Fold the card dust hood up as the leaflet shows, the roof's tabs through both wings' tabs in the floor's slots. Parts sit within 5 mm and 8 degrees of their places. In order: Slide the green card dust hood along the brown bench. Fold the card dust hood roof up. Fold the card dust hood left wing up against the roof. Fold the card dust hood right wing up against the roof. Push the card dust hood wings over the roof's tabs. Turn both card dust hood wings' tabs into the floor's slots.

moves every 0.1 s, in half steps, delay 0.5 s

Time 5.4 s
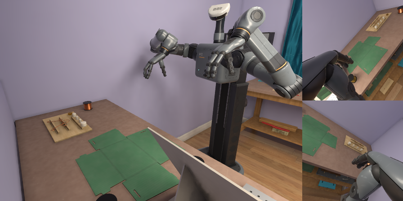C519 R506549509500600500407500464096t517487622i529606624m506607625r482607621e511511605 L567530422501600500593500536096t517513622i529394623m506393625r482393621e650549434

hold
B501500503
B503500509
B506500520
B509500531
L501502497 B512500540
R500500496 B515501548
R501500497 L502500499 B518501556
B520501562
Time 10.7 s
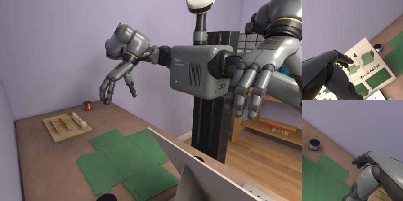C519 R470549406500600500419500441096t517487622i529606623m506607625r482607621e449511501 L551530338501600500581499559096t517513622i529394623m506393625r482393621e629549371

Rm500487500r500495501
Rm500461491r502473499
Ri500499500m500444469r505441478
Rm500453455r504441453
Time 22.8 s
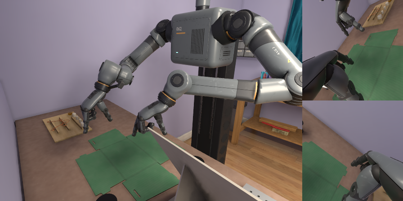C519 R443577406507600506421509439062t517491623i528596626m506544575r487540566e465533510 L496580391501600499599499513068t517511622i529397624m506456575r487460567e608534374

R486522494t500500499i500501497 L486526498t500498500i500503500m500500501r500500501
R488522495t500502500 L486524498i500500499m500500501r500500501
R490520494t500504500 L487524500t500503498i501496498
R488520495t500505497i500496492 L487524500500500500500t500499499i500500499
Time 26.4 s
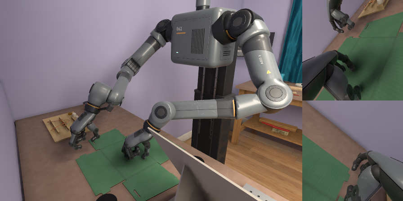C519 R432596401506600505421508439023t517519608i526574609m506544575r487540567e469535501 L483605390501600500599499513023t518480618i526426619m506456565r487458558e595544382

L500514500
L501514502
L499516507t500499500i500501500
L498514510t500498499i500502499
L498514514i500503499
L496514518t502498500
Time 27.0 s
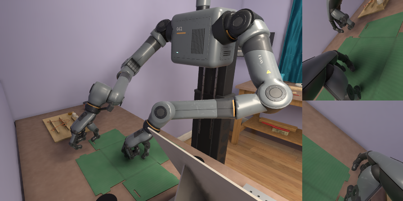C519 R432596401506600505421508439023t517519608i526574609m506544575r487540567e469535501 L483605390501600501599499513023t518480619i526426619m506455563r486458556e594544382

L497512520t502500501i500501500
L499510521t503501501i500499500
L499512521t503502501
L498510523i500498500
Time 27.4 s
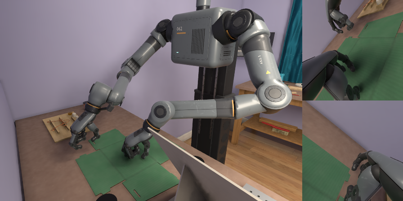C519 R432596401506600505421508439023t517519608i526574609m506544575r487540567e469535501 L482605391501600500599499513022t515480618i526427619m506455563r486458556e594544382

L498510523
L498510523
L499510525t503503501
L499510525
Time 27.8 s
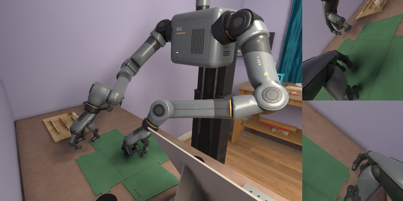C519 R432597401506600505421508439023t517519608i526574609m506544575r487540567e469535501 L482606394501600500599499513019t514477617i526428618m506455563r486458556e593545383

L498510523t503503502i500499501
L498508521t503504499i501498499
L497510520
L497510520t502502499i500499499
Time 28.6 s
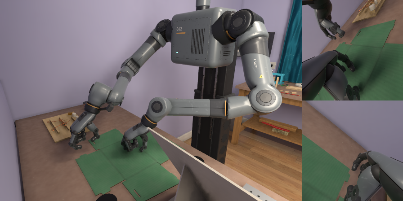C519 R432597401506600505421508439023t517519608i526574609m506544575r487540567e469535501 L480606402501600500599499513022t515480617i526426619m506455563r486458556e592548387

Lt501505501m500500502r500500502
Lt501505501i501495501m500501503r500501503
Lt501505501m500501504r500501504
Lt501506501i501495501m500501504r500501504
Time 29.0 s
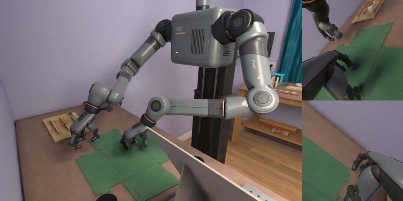C519 R432597401506600505421508439023t517519608i526574609m506544575r487540567e469535501 L479606406500600500599500513027t516483616i526424618m506455563r486458556e591549389

R497502495 Lm500500504r500501503
R497504490502500499500 Lm500500503r500501503
R496504484 Li500497500m500500503
R497504481501500497500 Li500497500r500500502
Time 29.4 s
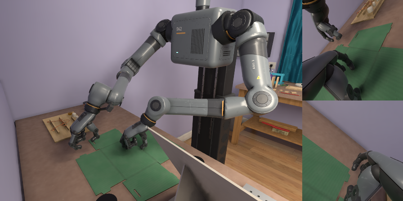C519 R432597401506600505421508439023t517519608i526574609m506544575r487540567e469535501 L479606406500600500599500513030t516485616i527421618m506456566r487458559e591549389

R494506480501500497500 Lt500504500m500500502
R493504481501500497500 L504508498r500500501
R491504482503500496500 Lr500500501
R493504481 L504508500m500500501
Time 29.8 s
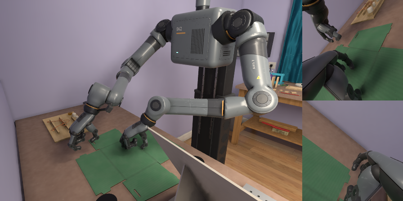C519 R431597400506600506421509439023t517519608i526574609m506544575r487540567e469535500 L479606406500600500599500513034t517488617i527419619m506456570r487459562e591549389

R494506483502500499500
R495510485502500499500 Lt500503501
R494510488503500496500 L504508498
R495512487
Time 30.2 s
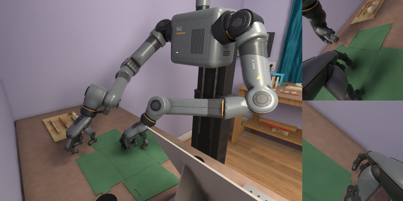C519 R430598396508599507421511439023t517519608i526574609m506544575r487540567e470534494 L479606406500600501599500513035t517489617i527418618m506456573r487459564e591549389

R496514488501500497500
R499514489501500497500
R498514492 L502510499
R499514494502500499500
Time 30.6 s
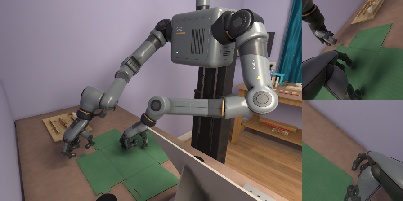C519 R429600392510599509421513440023t517519608i526574609m506544575r487540567e471532488 L479606406500600501599500513036t517489617i527417618m506456573r487459565e591550390

R498514496
R500514496
R501516497
R501514497
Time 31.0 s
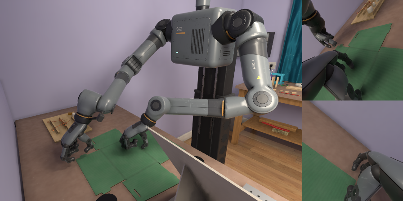C519 R428602390513599510422516440023t517519608i526574609m506544575r487540567e472530483 L479606406500600501599500513036t517489617i527417618m506456573r487459565e591549389

R500514500
R498512501 L504510500
R498508501
hold
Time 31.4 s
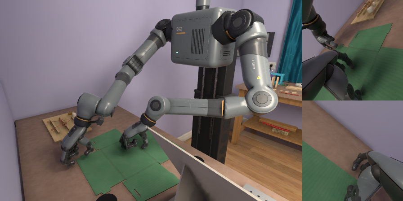C519 R429605389513599511422517440023t517519608i526574609m506544575r487540567e474530480 L479606406500600501599500513036t517490617i527417618m506456573r487459565e591549389

hold
R500502500
R501504502
R502504504
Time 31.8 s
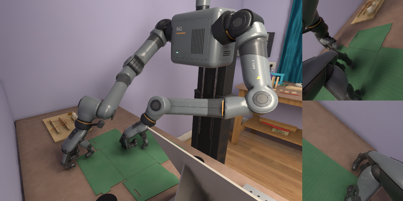C519 R429608389513599510422517440023t517519608i526574609m506544575r487540567e476530478 L479606406500600501599500513036t517489617i527417618m506456573r487459565e591550389

R504506503
R505504504
R506504504
R505504504
R505504504
Ri500499501
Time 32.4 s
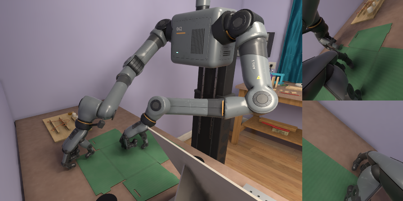C519 R429608389513599510422516440023t517519608i526574609m506544575r487540567e476530479 L479606406500600501599500513036t517489617i527417618m506456573r487459565e591549389

R504504503
R505504504
R505504504i500500501e494498505
R503504505
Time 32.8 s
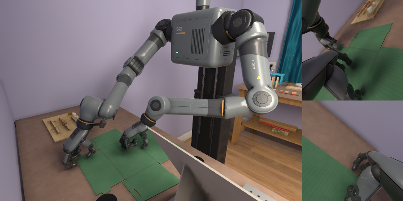C519 R430608390513599510422516440023t517519608i526574608m506544575r487540567e475531480 L479606406500600501599500513036t517489617i527417618m506456573r487459565e591550389

R503506505
hold
hold
R502504504
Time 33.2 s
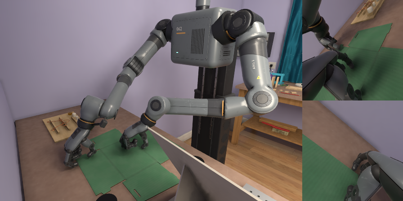C519 R431608390513599510422516440023t517519608i526574609m506544575r487540567e475532481 L479606406500600501599500513036t517489617i527417618m506456573r487459565e591550390

R502502504
R502502504i500498500
R502500504
R502496504i500497499
R502494504
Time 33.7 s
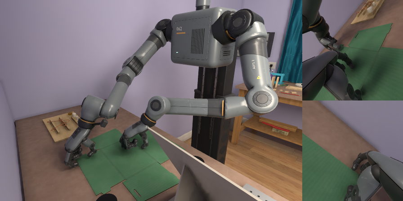C519 R431608390512599510422516440023t517519608i527575609m506544575r487540567e474532482 L479606406500600501599500513036t517489617i527417618m506456573r487459565e591549390

R501492502
R503492501i500496498
R503490501
R502490499i500496498
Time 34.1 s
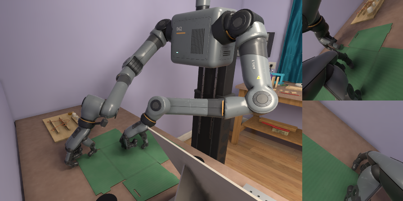C519 R431607391513599510422516440024t517519608i527576610m506544575r487540567e474532483 L479606406500600501599500513036t517490617i527417618m506456573r487459565e591549390

R503488501i500495498
R503486501
R501484502i500498500
R500484500i500502501
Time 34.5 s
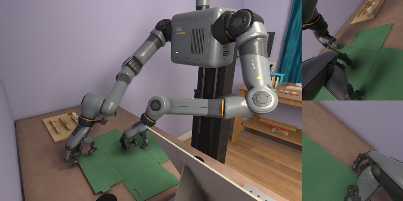C519 R431606391513599510422517440024t517519608i527575610m506544575r487540567e473532484 L479606406500600501599500513037t517490617i527417618m506456573r487459565e591549390

R503484501i500503501
R504486503
R504486503
R504488503
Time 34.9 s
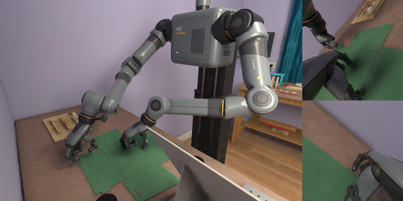C519 R432603391513599510422517440022t517519608i526571608m506544575r487540567e472532485 L479606406500600501599500513037t517490617i527417618m506456573r487459565e591549389

R501490502
R501492502
R500496500
hold
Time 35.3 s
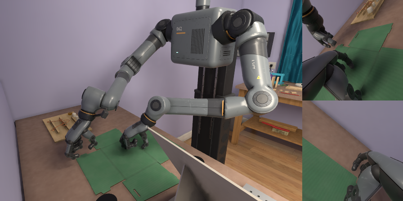C519 R432599392513599510422517440023t517519608i526574609m506544575r487540567e471531487 L479606406500600501599500513037t517490617i527417618m506456573r487459565e591549390

hold
hold
R500500500 L504500500500502500500r500500501
L508488503t500503501i500498501
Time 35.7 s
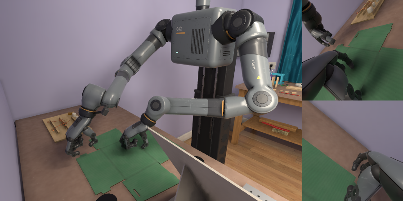C519 R433597392513599510422516440023t517519608i526574609m506544575r487540567e470531489 L479606406500600501599500513037t517490617i527417618m506456573r487459565e591549390

L508476503500504500500t500503503i500497504m500500501
L508470503500506500500t500503503i500497503r500500501e506488481
L509476504498508501500t500504505i500495505m500500501e503488480
L508484507500508500500t500503503i500498503
L508490507500512500500t500503502i500496502
L512494505500514500500t500501501i500499501
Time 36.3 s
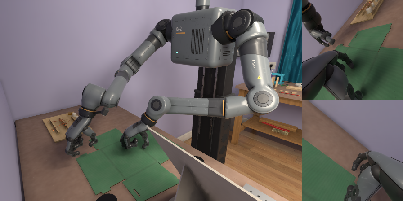C519 R433597392513599510422517440023t517519608i526574609m506544575r487540567e470531489 L480605407501600501599499512039t517492617i527416619m506456573r487459566e592549389

L515496508500516500500t500505501i500497501
L516494510500518500500t500502500i500499500
L517496511500520500500t500504500i500497500
L519498511502520499500t500504500i500497500
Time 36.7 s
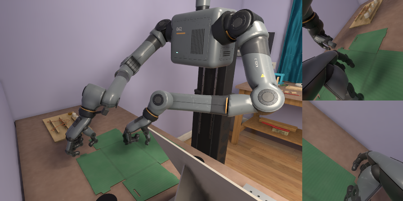C519 R433597392513599510422517440023t517519608i526574609m506544575r487540567e470532489 L482600408500600500600500507047t517496622i528410624m506456574r487459567e593547386

L521498514502520499500i500496500
L522498516500520500500
L525498514500520500500t500503500i500497500
L525498514500520500500
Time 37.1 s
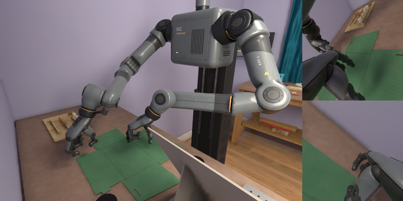C519 R433597392513599510422517440023t517519608i526574609m506544575r487540567e470532489 L485599409500600500600500495052t516500624i528407625m506456575r487459567e595544382

L526500511500520500500t500503500i500497500
L525502510502522499500t500503500i500498500
L526502511502522499500t501503500i500497500
L528500515500520500500
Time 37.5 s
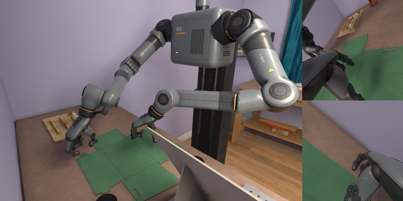C519 R433597392513599510422517440023t517519608i526574609m506544575r487540567e470532489 L489598412500600500598500480058t516504623i528403625m506456575r487459567e597541378

L528500515500520500500t500503499i500498499
L529500517500520500500t500503499i500497499
L527500513500518500500i500496498
L525500514501518497500
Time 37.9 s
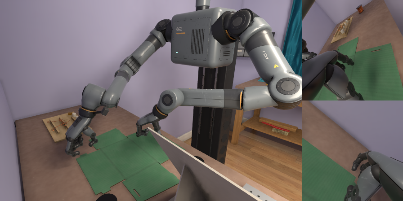C519 R433597392513599510422517440023t517519608i526574609m506544575r487540567e470532489 L495598415500600500594500465064t516508623i529399625m506456575r487459567e600536374

L523500515502518499500
L522502511500516500500
L524508512500516500500
L523512511502516499500
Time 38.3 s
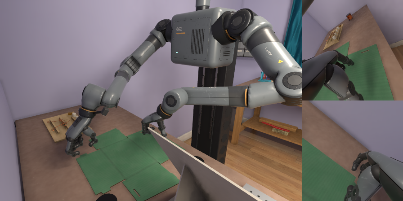C519 R433597392513599510422517440023t517519608i526574609m506544575r487540567e470532489 L500598418500600500588500453066t517511623i528400625m506456575r487459567e601532371

L521512510503514501500
L516512510501512502500
L516512510500512500500
L515510508500510500500
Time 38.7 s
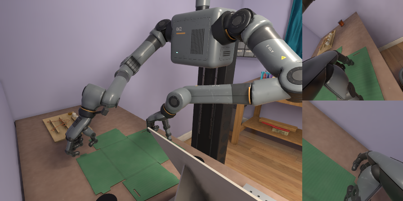C519 R433597392513599510422517440023t517519608i526574609m506544575r487540567e470532489 L505598421500600500581500441068t517513622i529399625m506456575r487459567e602528369

L509508504
L504508503
L500508500
L500508500
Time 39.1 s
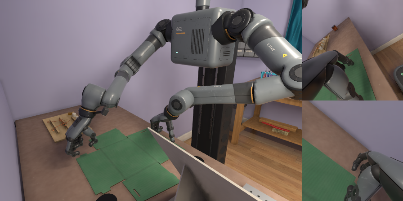C519 R433597392513599510422517440023t517519608i526574609m506544575r487540567e470532489 L510601423500600501573501432068t517513622i528399625m506456575r487459567e603526367

L498508501
L499506503
L501506502
L501506502
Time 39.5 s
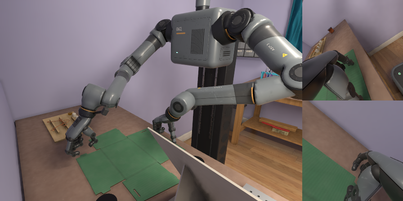C519 R433597392513599510422517440023t517519608i526574609m506544575r487540567e470532489 L512603424499600501570501429068t517513622i528399625m506456575r487459567e603526367

Li500495498
L500504500i501494498
Li501493498
Li501493497
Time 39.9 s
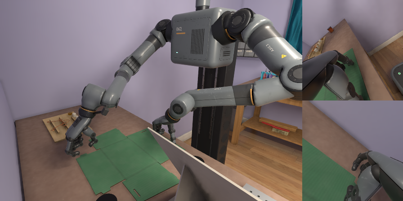C519 R433597392513599510422517440023t517519608i526574609m506544575r487540567e470532489 L512605424500600501570501429068t517513622i528399625m506456575r487459567e602527368

Li501495498
Lt501499500
L500504500i500501501
L498506501i500503501
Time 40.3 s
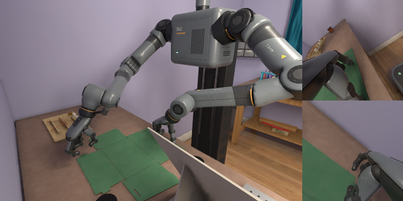C519 R433597392513599510422517440023t517519608i526574609m506544575r487540567e470532489 L512605425499600501570501429069t517513622i529398625m506456575r487459567e602527368

L496504502t501499501
L496504506i500502501
L496504509
L495504512t500496502
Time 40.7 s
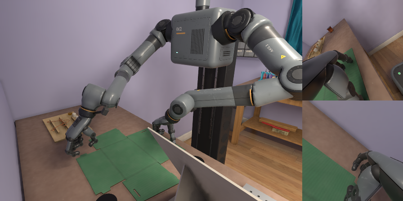C519 R433597392513599510422517440023t517519608i526574609m506544575r487540567e470532489 L512605425500600501570501429073t517513622i529391622m506456575r487459567e602527368

L493502513
L492502515
L493504517t500495501
L496504518
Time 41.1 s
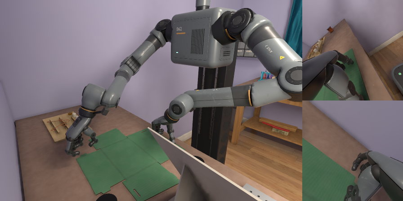C519 R433597392513599510422517440023t517519608i526574609m506544575r487540567e470532489 L511605426499600501570501429072t517515621i529396624m506456575r487459567e602528368

L498504521
L499504525t501496502
L501504524
L502504526
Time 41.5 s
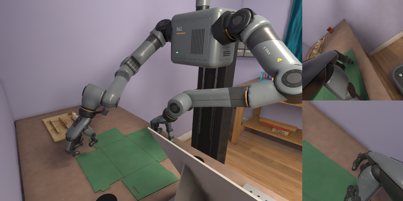C519 R433597392513599510422517440023t517519608i526574609m506544575r487540567e470532489 L510605428500600501570501429072t517514621i529395624m506456575r487459567e600530369

L504504525
L505506522
L502506521
L503506519
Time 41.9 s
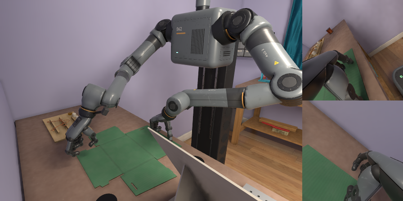C519 R433597392513599510422517440023t517519608i526574609m506544575r487540567e470532489 L509605432500600501570501429071t516513622i529395624m506456575r487459567e599533371

L504506516i500499500
L505504513t502496502
L505506511
hold
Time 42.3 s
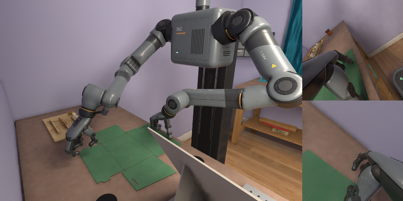C519 R433597392513599510422517440023t517519608i526574609m506544575r487540567e470532489 L509605436499600500570501429071t516513622i529395624m506456575r487459567e599536374

hold
hold
hold
hold
